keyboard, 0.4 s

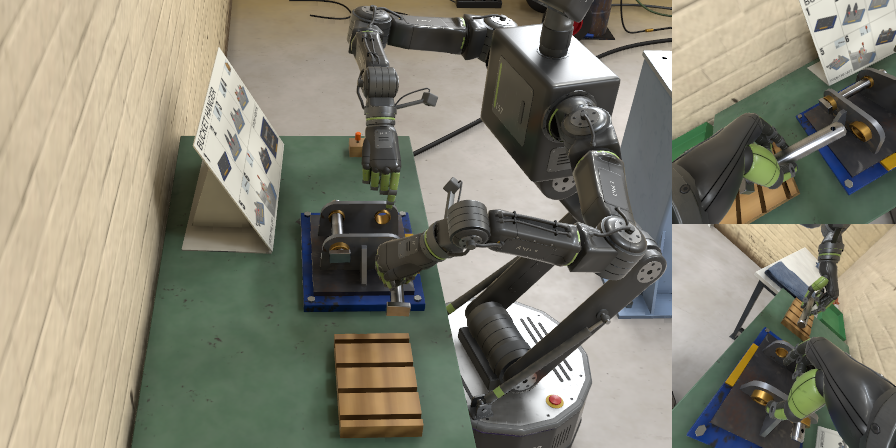R 140 1074 1497, 0 100 -1, 7 -1 -100, 41, tips 15 8 124, 15 85 126, 6 44 74, -10 40 66, -22 39 60. L 145 1079 1236, 1 96 27, 100 0 -3, 9, tips 17 -29 124, 16 -63 126, 6 -45 63, -10 -43 56, -22 -42 51. Base. Camera 2072, 2 61 79, 100 -3 0

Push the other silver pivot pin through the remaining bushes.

L> d1 f48 s5 q4 x9
